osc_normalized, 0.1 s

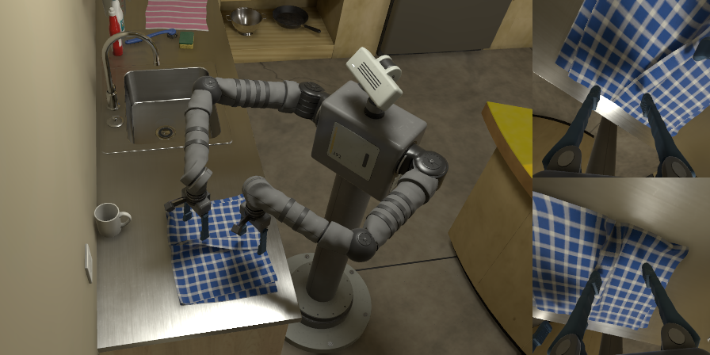R 583 -260 74, 1 -1 -100, -15 -99 1, 82. L 499 -85 78, 0 0 -100, -12 -99 0, 81. Camera 1343 523 1567, -55 -38 -75, -64 76 8

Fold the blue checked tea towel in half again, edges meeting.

[-0.144, -0.002, -0.013, -0.010, 0.001, 0.219, -0.45, 0.071, 0.044, -0.015, -0.001, 0.002, 0.225, -0.44]
